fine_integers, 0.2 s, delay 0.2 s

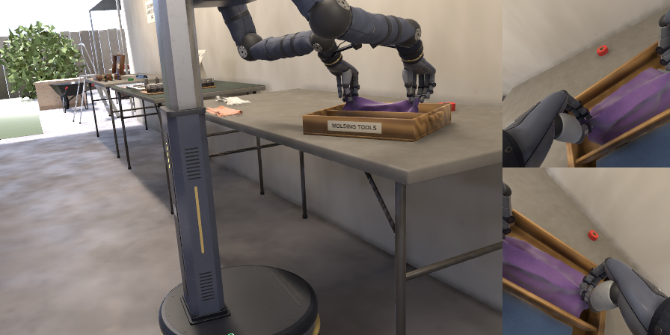R 530 -213 890, -1 8 -100, 85 52 3, 0, tips 15 43 122, 21 56 125, 4 55 124, -12 51 122, -27 54 109. L 425 -43 889, 7 -4 -100, -85 -52 -4, 0, tips 16 -42 123, 20 -57 125, 4 -55 124, -12 -51 122, -28 -54 109. Base. Camera -362 -1419 1086, 29 92 -25, 94 -32 -8
52961,-21288,88969,-15160,-26943,-1014,0,1529,4292,12205,2085,5612,12510,407,5477,12396,-1242,5135,12198,-2747,5401,10929,42451,-4293,88878,27311,-15398,1241,0,1553,-4220,12265,2039,-5673,12530,388,-5547,12410,-1247,-5123,12178,-2761,-5357,10930,0,0,0

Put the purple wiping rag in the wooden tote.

55192,-20000,86926,-15177,-26925,-671,48,1655,5294,11805,2075,4873,12262,424,5280,12316,-1243,5129,12200,-2748,5396,10930,44773,-2823,86807,27187,-15318,1156,0,1687,-5422,11767,1998,-4769,12212,407,-5288,12301,-1248,-5204,12178,-2759,-5352,10931,-1,0,-1
